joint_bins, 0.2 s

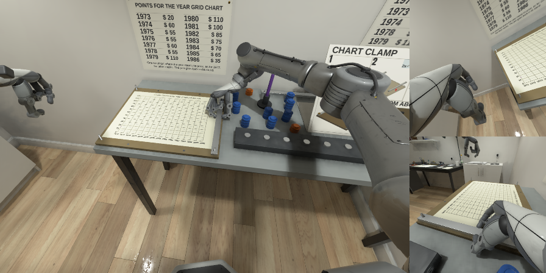R joints 75 42 -70 63 133 -77 -37, 660 -129 797, -54 14 -83, 25 97 0, 7, tips 17 35 122, 19 69 124, 7 48 68, -11 47 60. L joints 85 97 -87 126 69 -53 59, 600 403 943, 0 0 -100, -100 0 0, 21, tips 15 -25 122, 17 -77 124, 6 -47 80, -11 -44 71. Torso joints 575. Base. Camera 135 -8 1272, 67 -8 -74, -12 -99 0

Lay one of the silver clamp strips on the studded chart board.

128 128 128 128 128 128 128 20 126 124 129 128 132 129 128 128 128 128 128 128 128 128 128 128 128 128 128 52 128 128 128 128 128 128 128 128 128 128 128 128 128 128 128 128
